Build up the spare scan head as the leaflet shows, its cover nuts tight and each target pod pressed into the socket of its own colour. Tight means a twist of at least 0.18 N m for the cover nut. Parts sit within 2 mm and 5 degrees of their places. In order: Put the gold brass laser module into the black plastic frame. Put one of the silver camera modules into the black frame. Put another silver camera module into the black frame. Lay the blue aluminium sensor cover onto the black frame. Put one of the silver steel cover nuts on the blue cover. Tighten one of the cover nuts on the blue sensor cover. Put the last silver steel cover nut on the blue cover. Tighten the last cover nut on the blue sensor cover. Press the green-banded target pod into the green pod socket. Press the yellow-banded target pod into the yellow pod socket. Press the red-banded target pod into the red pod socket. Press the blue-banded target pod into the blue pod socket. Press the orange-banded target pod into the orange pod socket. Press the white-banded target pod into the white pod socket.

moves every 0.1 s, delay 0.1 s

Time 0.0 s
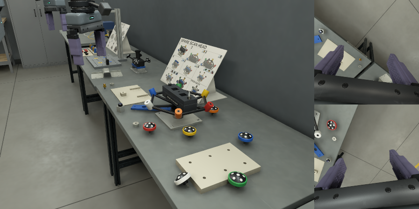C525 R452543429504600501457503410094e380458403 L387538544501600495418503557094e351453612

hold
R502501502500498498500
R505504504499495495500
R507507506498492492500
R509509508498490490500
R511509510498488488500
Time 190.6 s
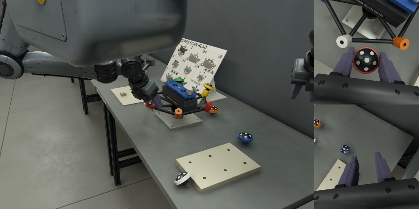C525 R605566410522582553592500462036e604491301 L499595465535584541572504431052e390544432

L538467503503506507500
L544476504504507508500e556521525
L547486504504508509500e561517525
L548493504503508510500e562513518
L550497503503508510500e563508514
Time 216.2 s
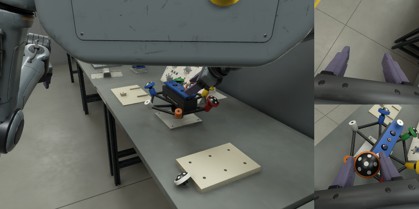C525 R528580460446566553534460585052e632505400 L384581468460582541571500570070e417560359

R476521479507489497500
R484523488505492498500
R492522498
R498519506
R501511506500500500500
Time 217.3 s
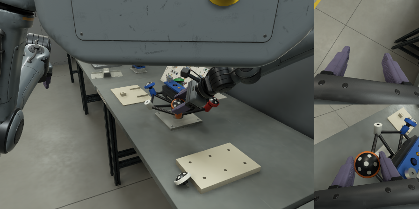C525 R518593454441564550519451585052e626514403 L384581468460582541571500570070e417560359

R500508503e495501504
R500507504
hold
R500503502
hold
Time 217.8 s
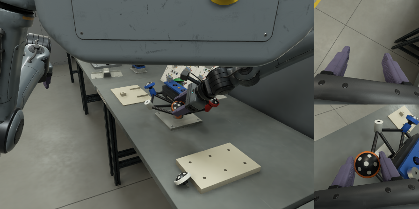C525 R518596455442564550519451585052e624514404 L384581468460582541571500570070e417559359

hold
R500504502
R501508504
R501511506500501499500
R502513507
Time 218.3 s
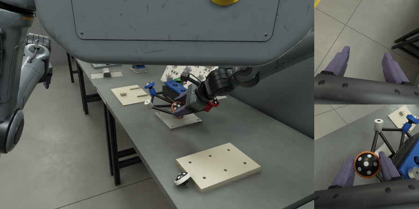C525 R519597455441564550519451585052e624515404 L384581468460582541571500570070e417559359

R502510505
hold
R501507504
R501504502
R500502501500500499500
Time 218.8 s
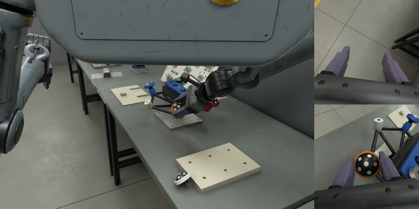C525 R519598456442564550519450585052e624515404 L384581468460582541571500570070e417559359

R500500500
R500499500
R500499500500500500500
hold
hold
R500499500500500500518
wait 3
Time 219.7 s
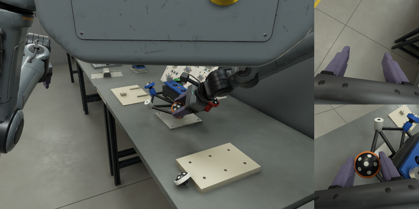C525 R518598456442564550519451585052e624515404 L384581468460582541571500570070e417559359

hold
hold
R502496495
R504487487499502500500
R504487477498506499500
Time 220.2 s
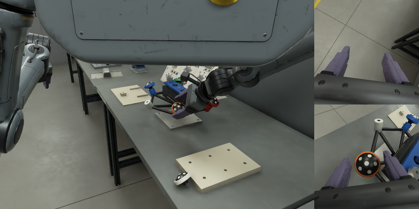C525 R519596454442564550519451585070e624515403 L384581468460582541571500570070e417559359

R503495468496511498500
R500504462494515498500
R499508461493517497500e494518494
R498510462493517497495
R498510464494516497500
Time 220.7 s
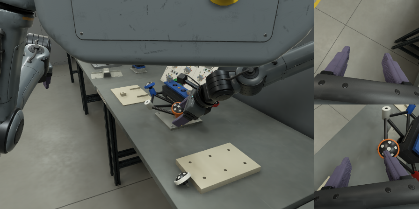C525 R520595436458572556538458582070e626519398 L384581468460582541571500570070e417560359

R499510463494516497500
R499510462494517497500
R498510461494517498500e451508536
R498510461493517497500e433493554
R500510465494517496500e431489548
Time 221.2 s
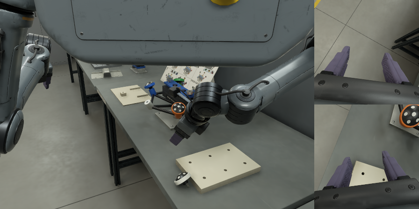C525 R519601414479580556561466572065e611530404 L384581468460582540571501570070e417559359

R501510464494517496500e444498526
R501509462494517496500e464512503
R499509461494516497500e480522488
R498507467495514497500e491524483
R499506475496511498500e497521483
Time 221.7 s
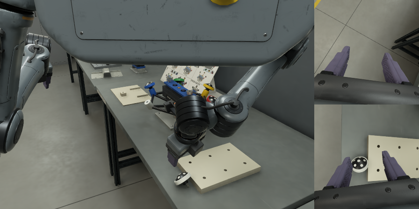C525 R518606393501587549579469553065e586532415 L384581468460582541571500570070e417559359

R500504484497507499500
R500502493
hold
hold
hold
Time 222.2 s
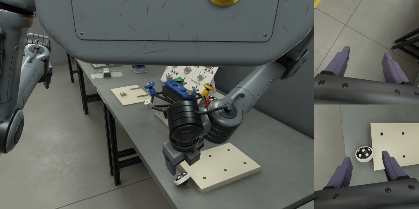C525 R518608388506589546583470547065e584538410 L384581468460582541571500570070e417560359

R501513504500501500500e512508488
R502526508e521515478
R503531508e519515477
R502531508499500500500e511513480
R501526507e506510484
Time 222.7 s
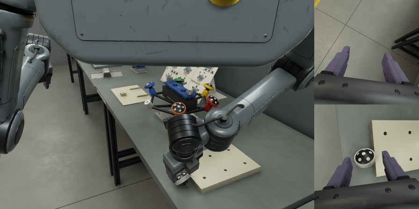C525 R519618391507589546583469547065e591543403 L384581468460582541571500570070e417560359

R500518504e503506489
R500509502e502503495
Re501501499
hold
R500500500500500500460
R500500500500500500460
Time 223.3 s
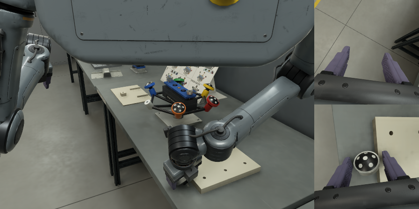C525 R519625392507589545583470547065e592546397 L384581468460582541571500570070e417560359

R500500500500500500460
hold
R500500500500500500460
R500500500500500500490
R500498500500500500490
R500489499500500500490
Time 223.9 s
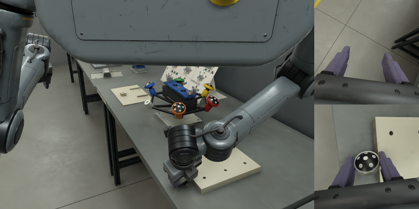C525 R519625392507589545583470547052e592546397 L384581468460582541571500570070e417560359

R500479498
R499476496
R499478495
R499486497
R500495499
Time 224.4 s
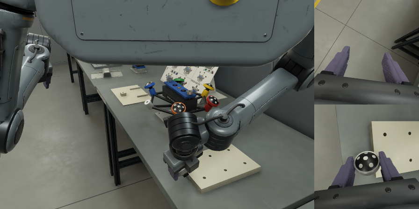C525 R519615391507589545583470547052e592542402 L384581468460582541571500570070e417560359

hold
hold
hold
hold
R495497512502498501500
R489493525505496501500
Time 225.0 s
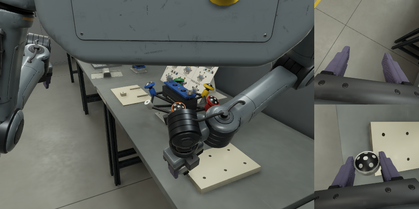C525 R519614391507589545583470547052e591542403 L384581468460582541571500570070e417560359

R484489538507494502500
R481487544508493503500
R481486547508492504500
R480486548509492504500
R480486548509492503500
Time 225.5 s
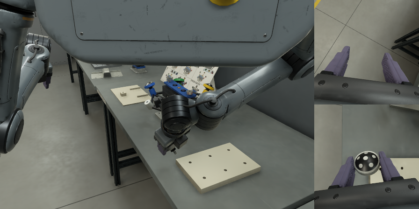C525 R509608413496582558578467553052e592537408 L384581468460582541571500570070e417560359

R479485548509492503500
R480486547509492504500
R481486547509492504500e501493506
R480485547508492503500e500495504
R480485547508492503500e498493506
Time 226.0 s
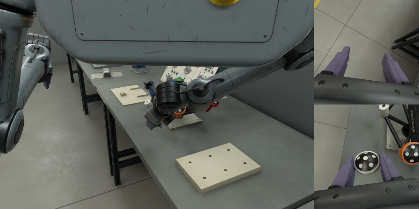C525 R499600440482570569572462558052e592532412 L384581468460582541571500570070e417560359

R480485548509491504500e495490509
R480485547509492504500e494491509
R480485546509492503500
R480486544509492503500
R484490539507493503500
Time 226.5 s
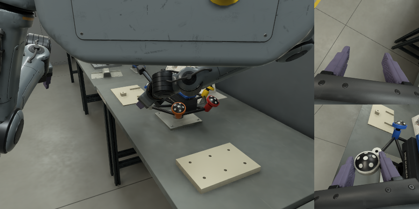C525 R488592466468557576565455561052e589528417 L384581468460582541571500570070e417560359

R490496531505494503500
R499506520503497502500
R505513510
R505511502501500500500
hold
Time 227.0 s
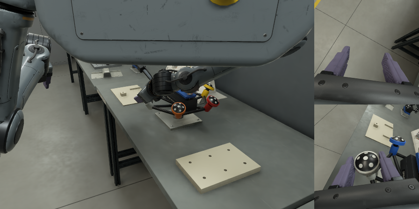C525 R485593479461550577562453562052e586526419 L384581468460582541571500570070e417559359

hold
hold
R502502501
R503505502
R503506502
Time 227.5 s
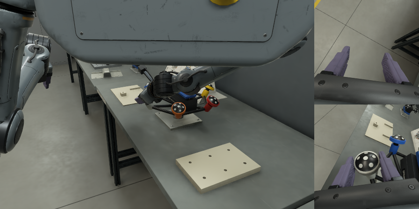C525 R486594479461550577562453562052e586526419 L384581468460582541571500570070e417560359

R502505501
R503504502
hold
R502503501
hold
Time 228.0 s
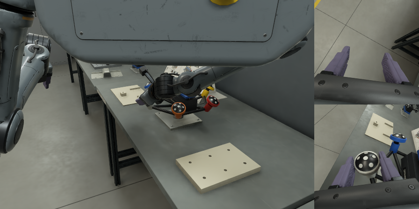C525 R487596479460550577562453562052e586526419 L384581468460582541571500570070e417559359

hold
R503505502499500499500
R505507502
R506510502499501498500
R507512503498502497500
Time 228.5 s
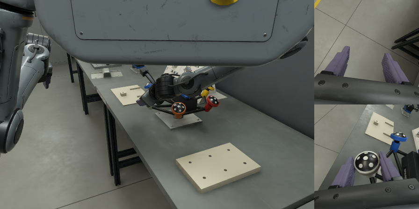C525 R487597479460550577562453563052e586526418 L384581468460582541571500570070e417559359

R507511502
hold
R504505501499501499500
R503503501500500499500
R502501500501500500500
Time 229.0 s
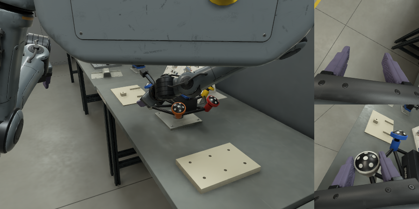C525 R488598479461551577562453563052e586527418 L384581468460582541571500570070e417560359

R501499500501500501500
hold
hold
R500499501500500499518
hold
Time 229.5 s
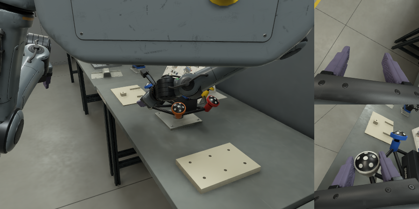C525 R488598479461550577562453562052e586527418 L384581468460582541571500570070e417560359

R500499500500500500500
hold
R500499499
R499489496
R498476492 L500500500500500500512
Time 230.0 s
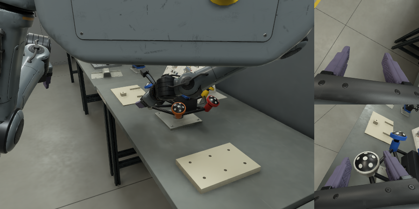C525 R488597479461550577562453563070e586527418 L384581468460582541571500570070e417560359

R496465488
R496458485 L500500500500500500524
R495455484
R496457484500500500524e511493501
R496464487
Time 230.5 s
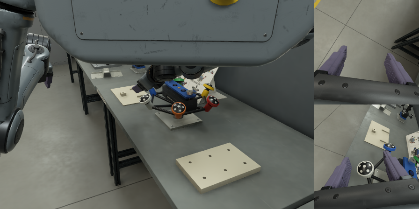C525 R485575471461550577562453563070e592520421 L384581468460582541571500570089e417560359

R498474491
R498486495
hold
R500500500
hold
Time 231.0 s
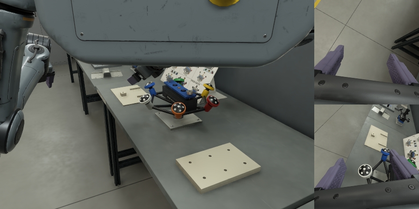C525 R485566468460550577562453563094e595519420 L384581468460582541571500570094e417560359

hold
hold
hold
hold
hold
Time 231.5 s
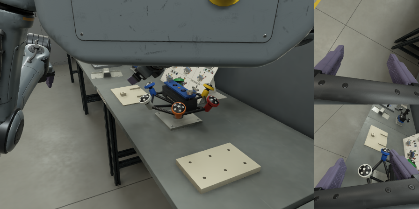C525 R485566468460550577562453563094e595519420 L384581468460582541571500570094e417560359

hold
hold
hold
hold
hold
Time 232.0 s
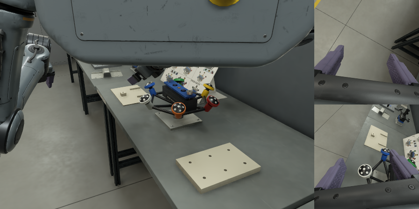C525 R485566468460550577562453563094e595519420 L384581468460582541571500570094e417560359

done
